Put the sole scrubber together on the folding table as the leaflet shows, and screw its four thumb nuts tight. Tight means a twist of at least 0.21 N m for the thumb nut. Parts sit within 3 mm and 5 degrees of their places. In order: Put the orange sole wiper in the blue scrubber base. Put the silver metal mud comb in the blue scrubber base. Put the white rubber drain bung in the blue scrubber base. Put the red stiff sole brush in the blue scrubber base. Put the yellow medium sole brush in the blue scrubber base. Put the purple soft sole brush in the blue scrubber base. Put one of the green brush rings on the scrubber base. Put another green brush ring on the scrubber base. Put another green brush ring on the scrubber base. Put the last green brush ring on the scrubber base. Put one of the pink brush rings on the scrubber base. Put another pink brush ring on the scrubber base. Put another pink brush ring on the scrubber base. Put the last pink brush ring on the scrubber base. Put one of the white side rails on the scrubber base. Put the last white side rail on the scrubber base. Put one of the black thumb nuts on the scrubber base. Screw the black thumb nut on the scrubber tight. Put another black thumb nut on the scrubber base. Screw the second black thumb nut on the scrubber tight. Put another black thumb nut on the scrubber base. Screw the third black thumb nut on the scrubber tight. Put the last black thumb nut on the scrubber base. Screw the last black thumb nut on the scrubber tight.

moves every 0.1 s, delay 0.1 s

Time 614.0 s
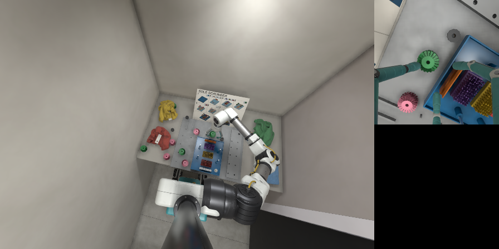C566 R555788357500600499478499403070t500458699i536521700m464521699e609708288

hold
hold
hold
hold
R499503501
R500506503
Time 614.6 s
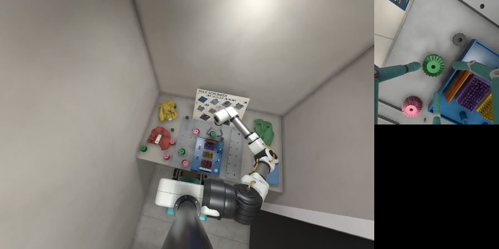C566 R556789359500600499478499403070t500458699i536521700m464521699e608708289

R500511504
R500515505
R500519504
R499521504
R499520502
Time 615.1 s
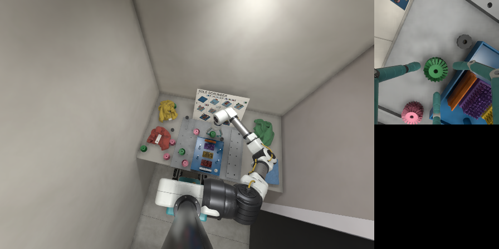C566 R556795361500600499478499403070t500458699i536521700m464521699e606710290

R500519500
R500516499
R500513498
R499510499
R498507499
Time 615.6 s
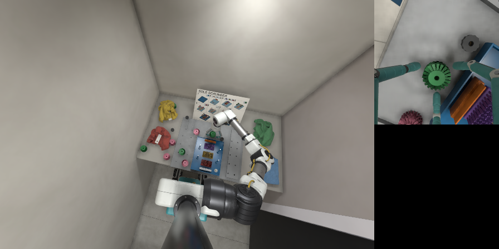C566 R556802361500600499477499403070t500458699i536521700m464521699e604712289

R498504499
hold
R499500499
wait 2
Rt500506500i495497500m505497500
Rt500511500i490494500m510494500
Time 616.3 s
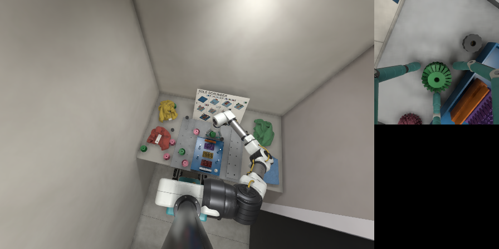C566 R556804361500600499478499403070t500459699i536521700m464521699e604713289

Rt500512500i489494500m510494500
Rt500501500i498499500m501499500
Rt500507498i490494497m509495497
Rt500518495i478487493m522487493
Rt500529491i465480486m535480487
Ri466481487m535480487
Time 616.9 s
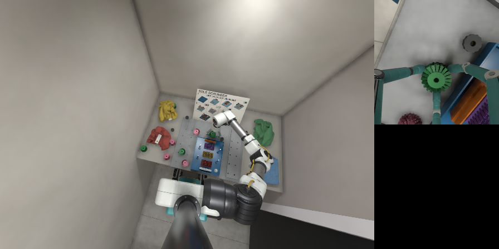C566 R556804361500600499478499403047t500470698i526515699m473516699e604713289

Rm535479487
Rt500525493i466481487
hold
Ri466482487
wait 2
R499491500
R499482500
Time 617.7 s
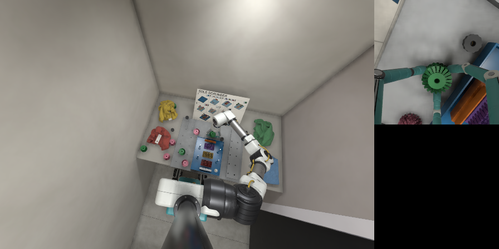C566 R556804361500600499478499403046t500472698i525515699m473516699e604713289

R499471499
R500464497
R500456494500498500500i465483487m535478486
R501451490500496500500
R501449483500493500500
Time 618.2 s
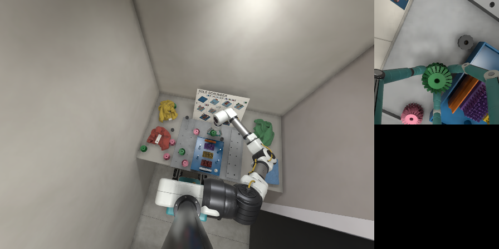C566 R556792361500600499478499402046t500472698i525515699m473516699e608708289

R503451476500491500500m534479487
R503453470499489500500
R504458465499487500500
R506470458499485500500
R507483452499483500500
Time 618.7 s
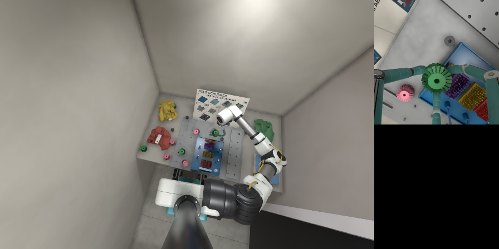C566 R558773351500600500492500400046t500472698i524515699m473516699e618701284

R509492449499482500500
R510495448499482500500
R510496452499483500500
R509497456499484500500
R506499464500486500500t500524493i466483487m536480487
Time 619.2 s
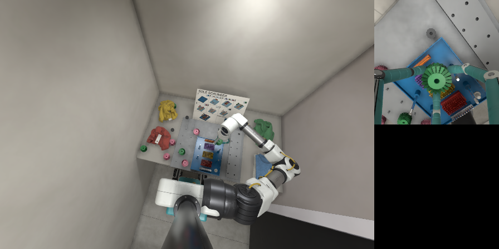C566 R562770332500600500517500401046t500472698i524515699m473516699e628696272

R504501471500489500500
R502505480499493500500
R501508488499496500500
hold
R499504497
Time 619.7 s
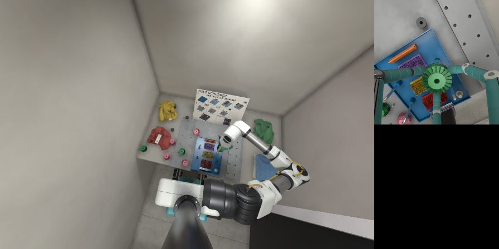C566 R563772323500600499529499404046t500472698i524515699m473516699e631694266

hold
hold
hold
R500500500
R500501501
R500501501
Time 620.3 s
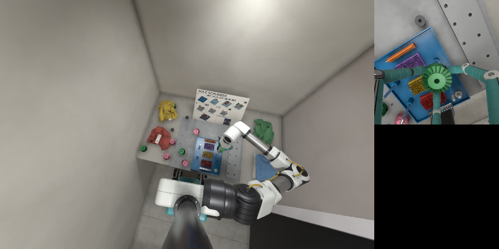C566 R564773322500600499529499404046t500472698i524515699m473516699e631694266

R500501501
R499502501
R499502500
R499503499
R499503499
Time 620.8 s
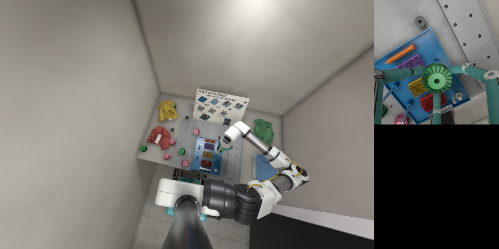C566 R564774323500600499529499404046t500472698i524515699m473516699e631695266

R498503500
R498503500i465484487m536480486
R498504500
R499505499
hold
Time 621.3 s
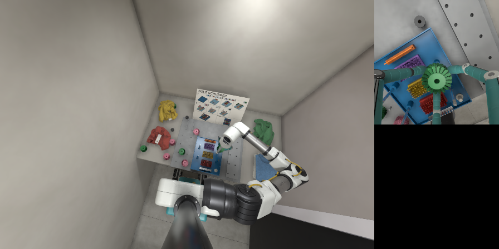C566 R564776323500600499529499404046t500472698i524515699m473516699e630695266

hold
hold
hold
R499502499
R499505499
R499509499t499523494m537481486
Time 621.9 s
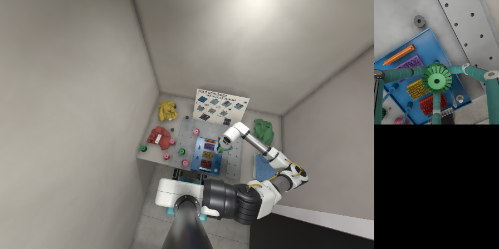C566 R564777323500600499529499404046t500472698i524516699m473516699e630696266

R499512500
R498515500
R498517500
R499519499
R499519499
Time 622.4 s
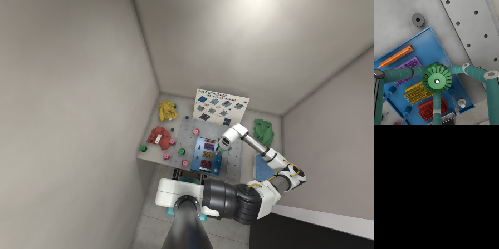C566 R564783323500600499529499404046t500472698i524516699m473517699e629697265

R499519500
R499517500
R499515499501500500500
R499512499
R499510499
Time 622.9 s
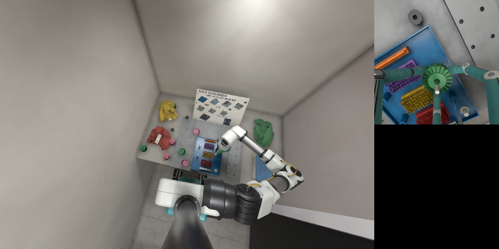C566 R564791323500600499529499404046t500472698i524516699m473517699e628700264

R499508499
hold
R499502499
hold
hold
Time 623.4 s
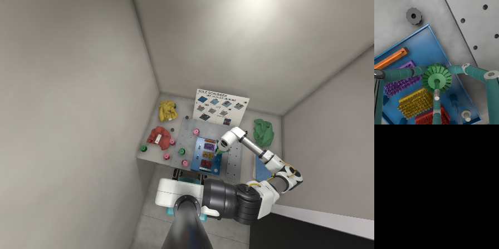C566 R564793323500600500529500404046t500472698i524516699m473517699e627701264

Rt499522495
hold
Rt500511498i482492495m519490495
Rt500500499i500500501m500500501
Rt500499499i501500500m499501500
Rt500499500i501501500m499501500
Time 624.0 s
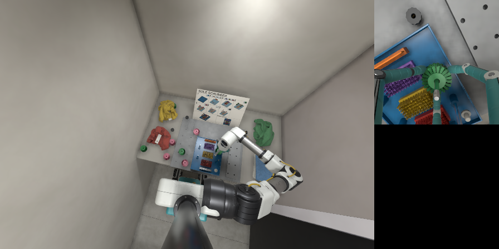C566 R564793323500600500529500404049t500471698i526516700m471517700e627701264

Rt500499500i501501499m499501499
Rt500498500i502501500m499501500
Rt500494501i505503500m496502500
Rt500494501i505502500
Rt500495501i504501500m498500500
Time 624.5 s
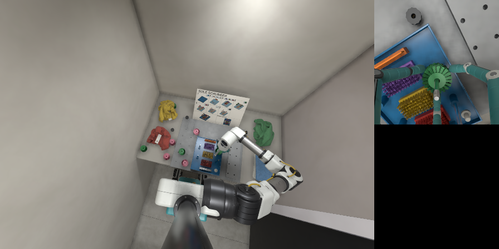C566 R564793323500600500529500404058t500466699i530519699m468519699e627701264

hold
hold
Rt500499500i501500500
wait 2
R499491499
R499482499
R499471499
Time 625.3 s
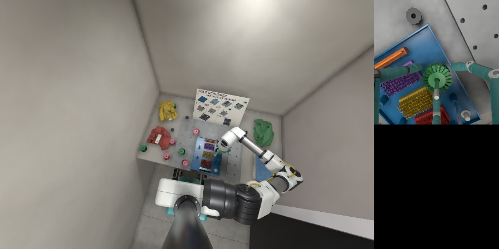C566 R564791323500600500529500404063t500462699i533519699m467519699e628700264

R498463499
R496455499500502499500
R494451498500504499500
R490457496499507500500
R486466494499511500500
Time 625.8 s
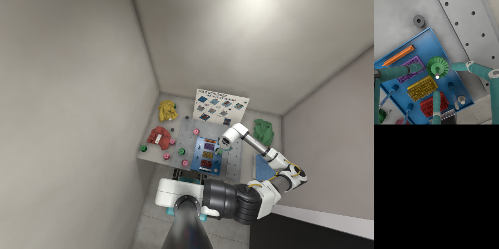C566 R563777323501600500527500404063t500462699i533519699m467519699e630697265

R484476493499512500500
R485481494500511500500
R488486495500509500500
R491489496500507500500
hold
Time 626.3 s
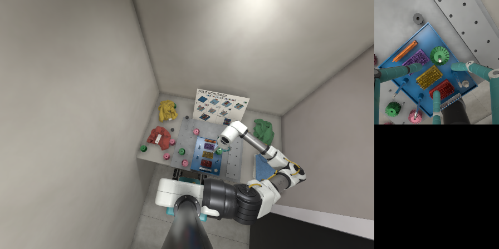C566 R558767320500600500512500401063t500462699i533519699m467519699e629697268

hold
hold
hold
B500501500
B501508500
B503521500
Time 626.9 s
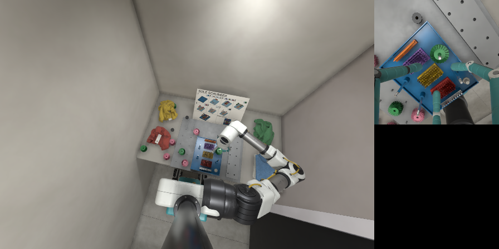C566 R557767320500600499510499400063t500462699i533519699m467519699e627697269

B505536500
B506548500
B507557500
B508561500
B508560501
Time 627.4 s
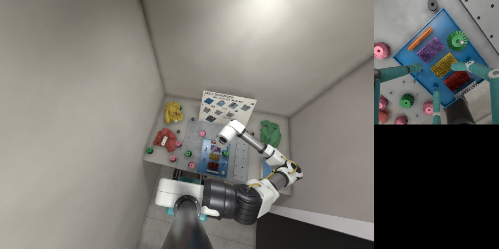C566 R553767321500600499510499401063t500462699i533519699m467519699e619698273

B507554501
B506545500
B505533500
B503518500
hold
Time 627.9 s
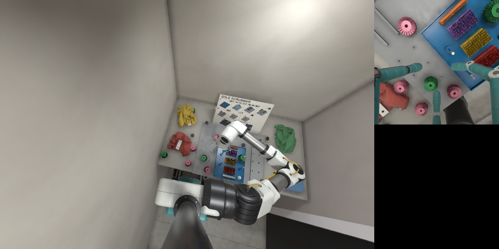C566 R560766319501600499510499401063t500462699i533519699m467519699e633696268

hold
hold
hold
hold
hold
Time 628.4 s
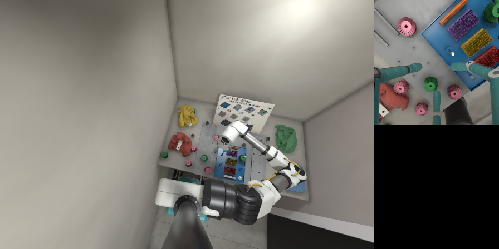C566 R558767320500600499510499400063t500462699i533519699m467519699e628696268

hold
hold
hold
hold
R494501497500497500500t500497500i502502500m498501500 B500500500
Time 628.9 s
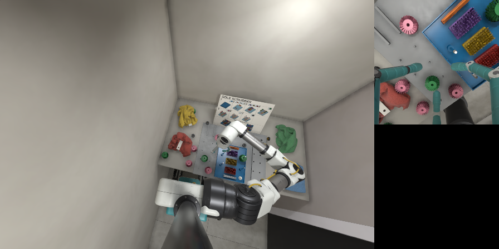C566 R557767320500600499510499401063t500462699i533519699m467519699e629697269

R488504494500494500500t500496500i503502500m497502500
R479508490500489500500
R474511488500486500500
R470514485500483500500
R467517483500481500500
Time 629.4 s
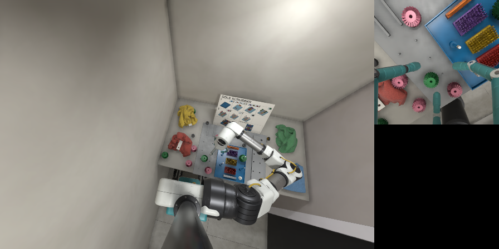C566 R551770317500600499522499402070t500458699i535521699m464521699e625701272

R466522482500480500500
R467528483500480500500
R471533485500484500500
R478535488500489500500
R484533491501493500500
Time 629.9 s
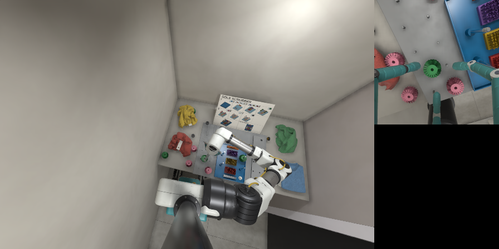C566 R539780311500600499546499411070t500458699i535521699m464521699e618708275

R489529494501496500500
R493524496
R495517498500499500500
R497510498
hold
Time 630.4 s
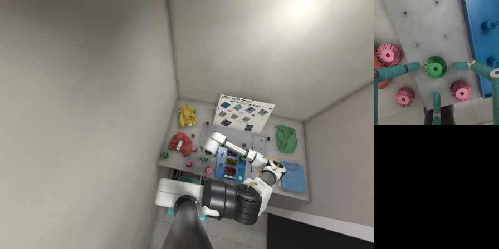C566 R536791310501600499550499414070t500458699i535521699m464521699e615712274

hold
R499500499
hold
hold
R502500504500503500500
